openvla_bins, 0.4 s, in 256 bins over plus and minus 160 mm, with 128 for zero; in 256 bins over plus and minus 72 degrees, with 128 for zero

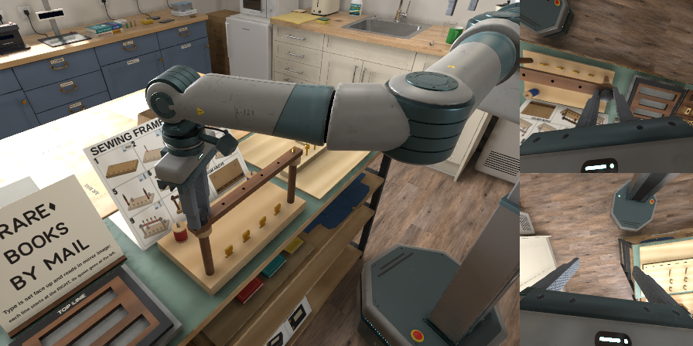R 736 -599 1148, 2 79 62, -85 34 -40, 128. L -121 86 629, 1 78 62, -33 59 -74, 32. Base. Camera 679, -2 -79 -62

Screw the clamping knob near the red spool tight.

128 128 128 128 128 128 255 128 128 128 129 192 177 0 128 128 128
